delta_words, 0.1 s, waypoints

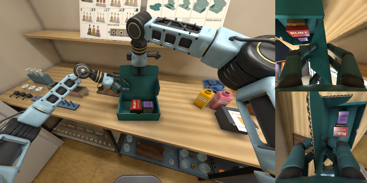R 7 262 416, 0 97 26, -1 26 -97, 0, tips 18 -7 130, 19 6 131, -19 6 130, -19 -6 130. L -73 342 412, 79 57 22, -16 -16 97, 23, tips 19 19 131, 19 -20 131, -19 -40 131, -19 19 131. Base. Head 0 43. Camera 495, 0 68 73, 100 0 0

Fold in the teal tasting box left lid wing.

R up 1 tipaway 0 open 1t500531479i500457460m500461465r500540463 L right 5 down 1 away 3 tipaway 0 close 5t500494500i500500500m500500500r500492500 B500500500 E495501
